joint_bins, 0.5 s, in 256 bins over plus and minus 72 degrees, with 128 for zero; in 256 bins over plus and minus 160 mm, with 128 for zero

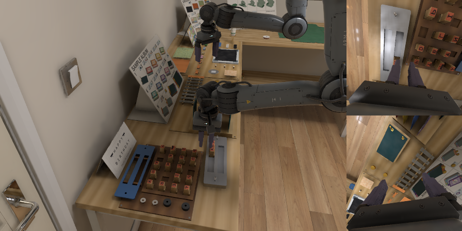R joints -15 4 -1 117 15 -102 32, 340 -272 209, 0 0 -100, 71 71 0, 94. L joints -21 8 -8 101 -23 -79 -56, 285 207 80, 0 0 -100, 100 2 0, 24. Torso joints 771. Base. Camera 238 953 735, 18 -79 -58, -98 -20 -2

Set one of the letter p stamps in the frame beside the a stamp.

128 128 128 128 128 128 128 255 140 129 127 110 128 135 125 65 128 128 128 128
